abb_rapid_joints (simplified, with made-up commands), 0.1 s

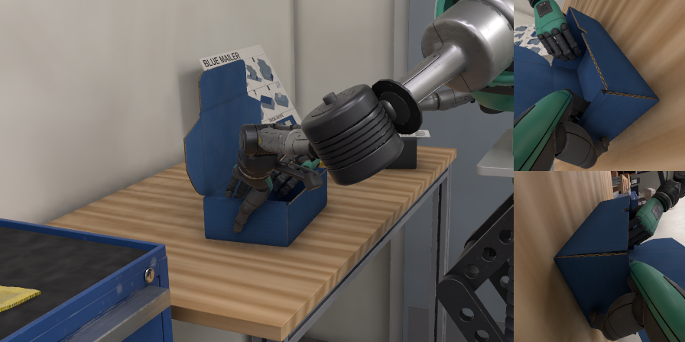R joints 26 43 -45 96 84 -37 -95, 503 -92 27, 63 19 -75, -16 98 11, 8, tips 13 34 123, 21 56 123, 4 57 124, -13 57 121, -28 58 109. L joints 45 57 -68 108 59 -37 -39, 473 149 32, 44 12 -89, -19 98 4, 5, tips 15 -38 122, 20 -57 123, 4 -59 123, -12 -59 121, -28 -62 109. Torso joints 350. Base. Camera -150 1273 484, 45 -86 -26, -89 -45 -3
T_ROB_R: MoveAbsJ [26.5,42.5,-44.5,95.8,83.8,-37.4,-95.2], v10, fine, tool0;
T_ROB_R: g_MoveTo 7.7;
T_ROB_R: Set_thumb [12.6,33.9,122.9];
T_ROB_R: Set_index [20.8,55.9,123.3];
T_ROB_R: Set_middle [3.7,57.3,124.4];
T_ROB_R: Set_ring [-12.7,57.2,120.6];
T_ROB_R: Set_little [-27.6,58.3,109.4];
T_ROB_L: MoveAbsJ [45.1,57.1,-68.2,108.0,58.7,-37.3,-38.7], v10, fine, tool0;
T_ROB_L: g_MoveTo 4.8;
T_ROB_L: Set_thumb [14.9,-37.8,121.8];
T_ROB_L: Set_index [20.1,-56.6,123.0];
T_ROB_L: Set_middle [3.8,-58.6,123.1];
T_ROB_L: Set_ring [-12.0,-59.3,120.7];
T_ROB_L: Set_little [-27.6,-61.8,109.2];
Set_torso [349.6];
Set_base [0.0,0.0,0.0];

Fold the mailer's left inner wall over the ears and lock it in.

T_ROB_R: MoveAbsJ [25.1,41.4,-44.2,93.9,86.9,-36.2,-101.8], v150, fine, tool0;
T_ROB_R: g_MoveTo 0.0;
T_ROB_R: Set_thumb [16.0,45.9,119.7];
T_ROB_R: Set_index [20.8,55.4,123.2];
T_ROB_R: Set_middle [3.7,56.7,123.8];
T_ROB_R: Set_ring [-12.4,57.4,120.6];
T_ROB_R: Set_little [-26.8,58.6,108.9];
T_ROB_L: MoveAbsJ [45.0,56.3,-68.4,107.1,58.7,-36.5,-39.5], v40, fine, tool0;
T_ROB_L: g_MoveTo 0.0;
T_ROB_L: Set_thumb [19.9,-59.8,112.8];
T_ROB_L: Set_index [20.1,-50.6,120.0];
T_ROB_L: Set_middle [3.9,-56.4,121.9];
T_ROB_L: Set_ring [-12.1,-57.2,120.6];
Set_base [-0.1,0.0,0.0];
